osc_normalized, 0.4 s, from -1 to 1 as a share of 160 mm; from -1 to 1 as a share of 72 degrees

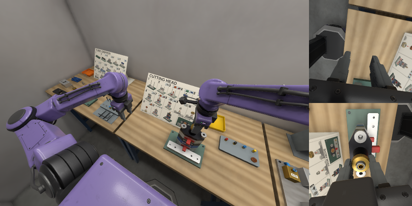R 421 -7 229, 0 0 -100, -98 -18 0, 36. L 335 335 200, 0 0 -100, 100 0 0, 42. Base. Camera 119 40 651, 59 33 -73, 49 -87 0

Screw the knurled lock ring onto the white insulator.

[-0.002, 0.006, -0.007, -0.002, 0.006, -0.003, -0.08, 0.000, 0.000, 0.000, 0.000, 0.000, 0.000, 0.11, 0.000, 0.000, 0.000]
